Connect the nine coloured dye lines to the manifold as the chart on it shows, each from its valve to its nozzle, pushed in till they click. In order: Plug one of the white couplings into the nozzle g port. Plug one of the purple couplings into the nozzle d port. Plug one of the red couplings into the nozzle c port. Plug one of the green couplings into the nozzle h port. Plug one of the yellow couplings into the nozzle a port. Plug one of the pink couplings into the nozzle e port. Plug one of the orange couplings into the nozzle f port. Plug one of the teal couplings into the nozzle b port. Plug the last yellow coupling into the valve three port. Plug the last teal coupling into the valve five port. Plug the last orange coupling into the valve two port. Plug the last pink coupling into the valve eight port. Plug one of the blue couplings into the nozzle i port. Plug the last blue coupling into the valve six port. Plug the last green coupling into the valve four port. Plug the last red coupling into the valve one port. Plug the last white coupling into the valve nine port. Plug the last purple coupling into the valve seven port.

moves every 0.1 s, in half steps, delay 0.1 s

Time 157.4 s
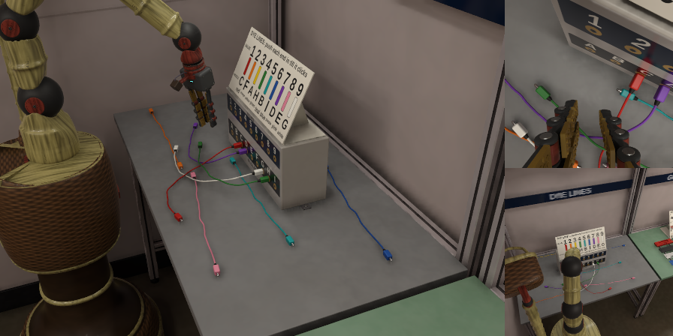C532 R462690627515598511578496437024e368559612

R442492615503472501500
R447492617503472501500
R459494620502472499500
R476496622502468499500
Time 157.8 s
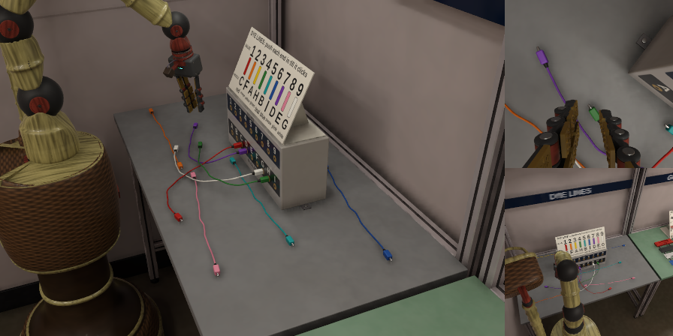C532 R450689651513598513589495454024e362558616

R500502625502466499500
R527506622502466499500
R551512613502468499500
R572514600502470499500
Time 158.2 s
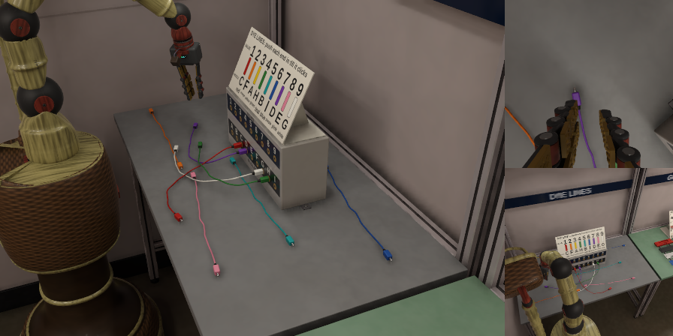C532 R450689677511598514597493476024e369560625

R588516590502470499500
R595516582501472497500
R599518578503472497500
R599518578503472497500
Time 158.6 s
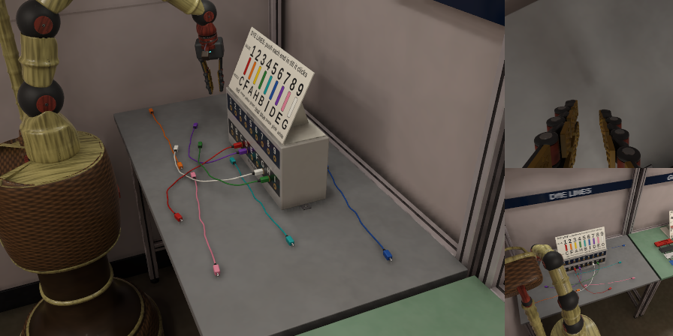C532 R467693697507599515600493497024e387569638

R601518578503474497500
R601518578502474495500
R601518578502474495500
R601520578502474495500
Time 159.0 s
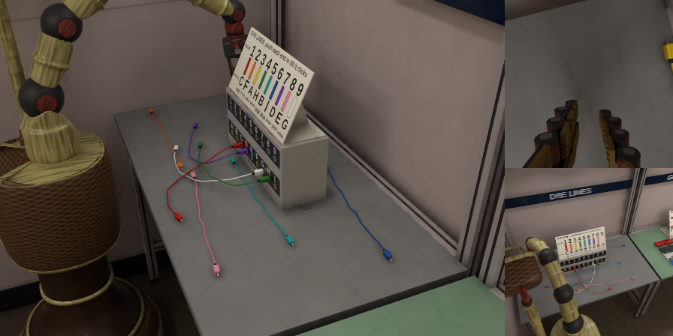C532 R488697714505599517598492517024e405584650

R597524573503478497500
R590526564503480497500
R576528550503484497500
R558532533
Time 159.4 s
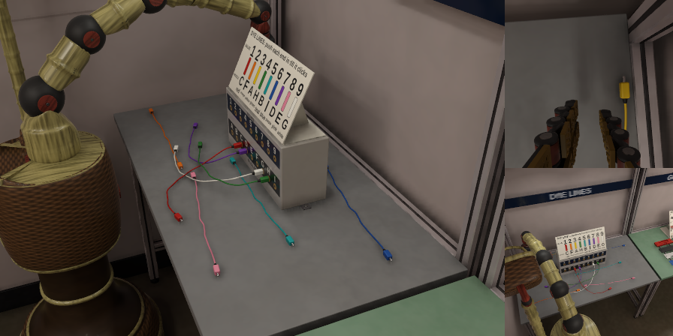C532 R509702729503598517594492533024e421606661

R538528519
R517514507
hold
R497496497501500497500
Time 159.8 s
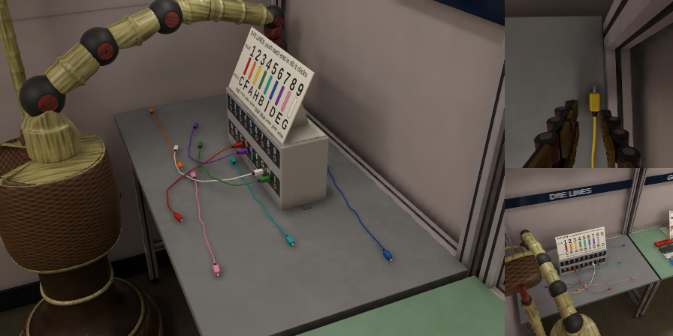C532 R518708735503598518593491537024e428621665

hold
R502506499
R511522501501502502500
R513534500501504504500
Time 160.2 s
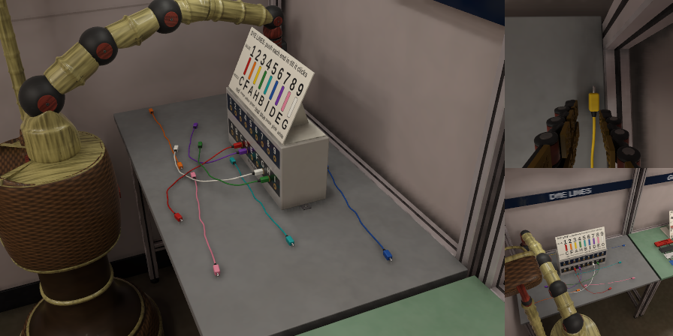C532 R518709735504598518592490537024e428621665

R510536499501504504500
R504526499501504502500
R499516498
R497508497
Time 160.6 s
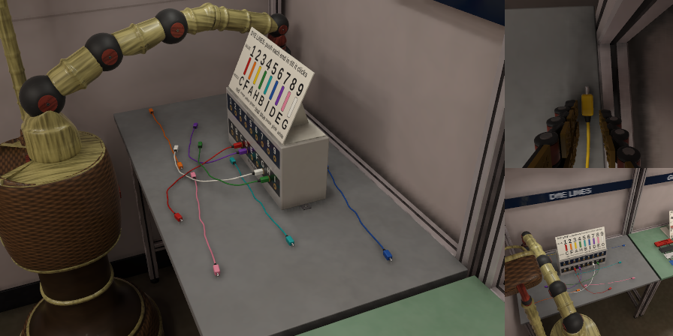C532 R521716735501598518594493534024e432630666

hold
hold
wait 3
R496496495
R494496494
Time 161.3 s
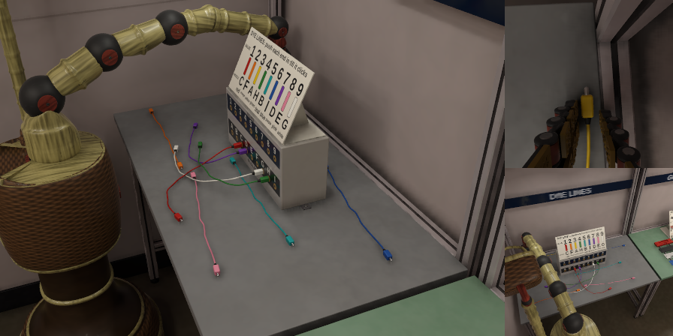C532 R521718735502598518594492534024e432630667

hold
hold
hold
R497496497502500499476
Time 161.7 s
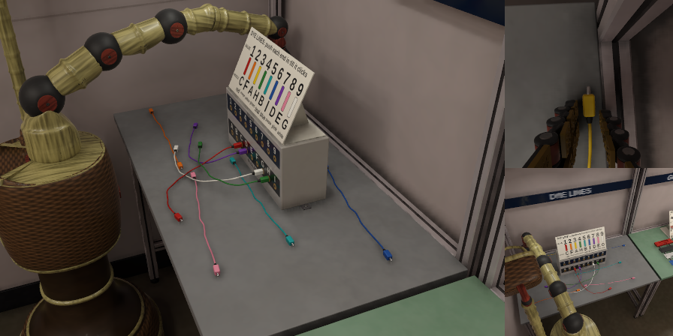C532 R521718735502598519594492534024e432629666

R497496497
R498496494500500500500
hold
R497496497
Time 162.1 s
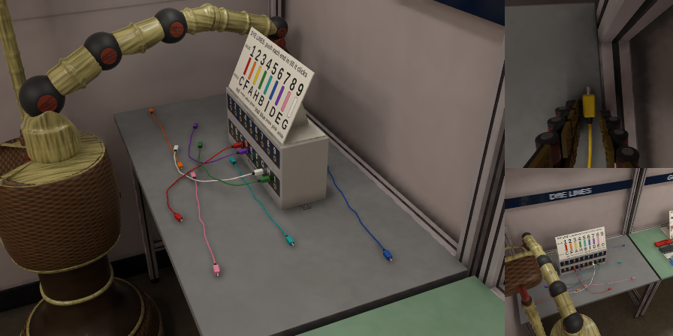C532 R521718735502598519594492534020e432629666

hold
hold
hold
hold
